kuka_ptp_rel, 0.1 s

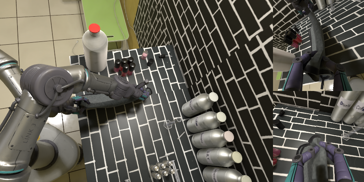R joints 108 -16 -36 83 118 -2 16, 471 -331 903, 51 -50 -70, -56 -81 17, 0, tips 0 -3 93, 8 6 96, -8 8 96. L joints 75 -7 76 99 18 70 -39, 306 -171 902, 64 -50 -59, -77 -43 -47, 0, tips 0 4 93, 8 -6 95, -8 -6 95. Torso joints 330. Camera 192 -315 1545, 38 3 -92, 51 -84 19

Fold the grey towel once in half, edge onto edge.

R: PTP_REL {A1 2.96, A2 3.87, A3 7.26, A4 -1.98, A5 -1.38, A6 6.84, A7 -6.99}
L: PTP_REL {A1 2.57, A2 0.44, A3 -0.19, A4 1.18, A5 0.71, A6 2.55, A7 -1.45}
